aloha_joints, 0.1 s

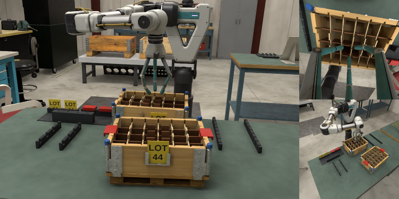R joints 83 48 -83 119 -91 93 3, 375 -117 172, -5 2 -100, -37 -93 0, 43, tips 0 -28 200, 24 14 200, -24 14 199. Torso joints 445. Base. Camera 1520 -5 507, -94 -11 -31, -13 99 2
[1.443, 0.838, -1.451, 2.082, -1.594, 1.629, 0.046, 0.25, 0.000, -0.028, 0.200, 0.024, 0.014, 0.200, -0.024, 0.014, 0.199, 0.445, 0.000, 0.000, 0.000]

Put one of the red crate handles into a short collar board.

[1.427, 1.074, -1.429, 2.218, -1.589, 1.628, 0.295, 0.37, 0.000, -0.038, 0.200, 0.033, 0.019, 0.200, -0.033, 0.019, 0.199, 0.445, 0.000, 0.000, 0.000]
